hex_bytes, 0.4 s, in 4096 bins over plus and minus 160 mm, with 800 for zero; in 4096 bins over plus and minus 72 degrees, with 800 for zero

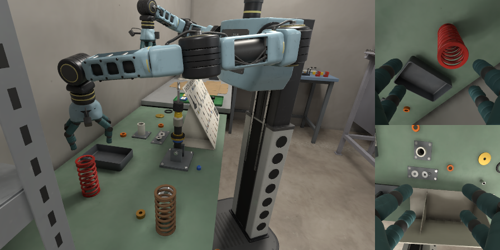R -184 122 1066, 0 100 0, 9 0 100, 57, tips 19 -36 131, 19 37 131, -19 37 131, -19 -37 131. L -287 308 570, -8 98 17, -90 1 -44, 82, tips 19 49 131, 19 -49 131, -19 -49 131, -19 49 131. Base. Camera 511, 1 40 92, 100 -3 0

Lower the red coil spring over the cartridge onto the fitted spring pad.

8008008008008008007D68008008008008008008008008008008008008778B899A7BA7DB6A343B800800800800800800800800800800800800800800800
